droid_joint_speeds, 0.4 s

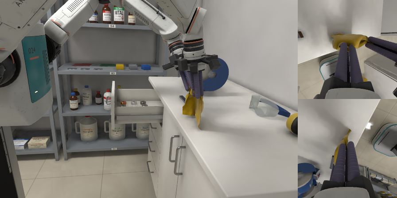R joints 138 16 42 92 -32 -68 -88, 665 -76 316, 22 1 -97, -40 -91 -10, 9. L joints 141 18 30 97 3 -36 31, 672 17 315, 25 -52 -82, 5 -84 55, 9. Torso joints 684. Camera 385 -692 522, 16 93 -34, 99 -15 5

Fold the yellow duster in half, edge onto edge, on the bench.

[-0.15, -0.07, 0.01, -0.26, 0.04, -0.05, -0.11, 0.96, -0.17, -0.05, 0.03, -0.26, 0.03, -0.12, -0.02, 0.96, 0.000]
